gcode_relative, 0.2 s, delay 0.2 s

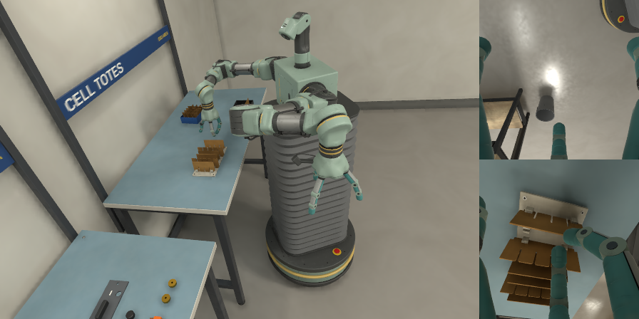R 430 -239 111, -1 0 -100, -75 66 0, 60, tips 0 -87 145, 12 7 147, -12 7 147. L 195 577 302, 0 0 -100, 0 -100 0, 142, tips 0 82 147, 71 -41 147, -71 -41 147. Base. Camera 515 1156 934, -11 -80 -59, -96 24 -14

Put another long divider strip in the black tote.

T1 G91 G1 X9.9 Y13.7 Z-11.1 A0.1 B0.0 C3.0 S60.1
T2 G91 G1 X0.0 Y0.5 Z-0.2
